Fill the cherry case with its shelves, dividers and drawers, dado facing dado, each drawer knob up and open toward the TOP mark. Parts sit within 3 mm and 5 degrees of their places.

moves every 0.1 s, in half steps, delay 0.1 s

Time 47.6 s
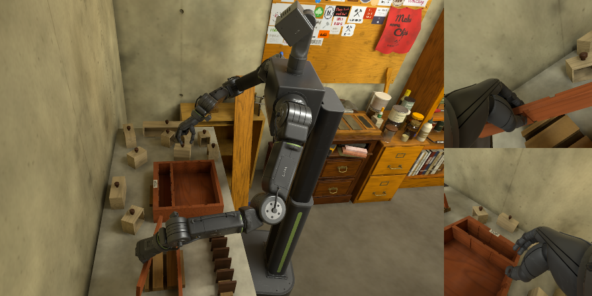C538 R472712530504596474401500483030t513518605i520561605m506560605r491534555l482533550e526682614 L454731399497598520599500517006t510476605i520458605m505454605r492466550l483467546e550686415

Lt506480493i497509496r499500498l500499498
hold
Li498512495r500499498
hold
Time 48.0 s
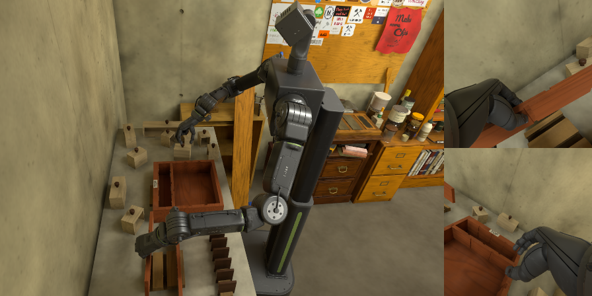C538 R472712530504596474401500483030t513518605i520561605m506560605r491534555l482533550e526682614 L454728400497598520599500517007t512476605i519457606m505455604r492466548l482466544e550686414

Li498510496m500505497r500499499l500499499
hold
hold
hold
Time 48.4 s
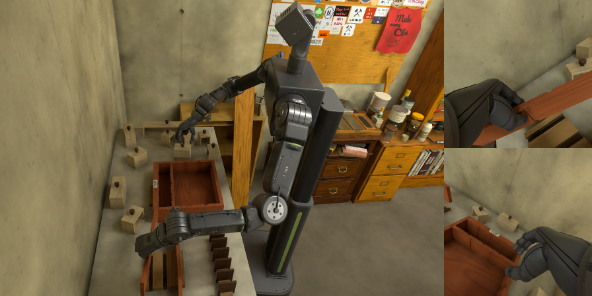C538 R472712530504596474401500483030t513518605i520561605m506560605r491534555l482533550e526682614 L454728400497598520599500517007t512475605i522457606m505454605r492465547l482465543e550686414

Lm500507497r500499500
hold
L503496503
Li495511495
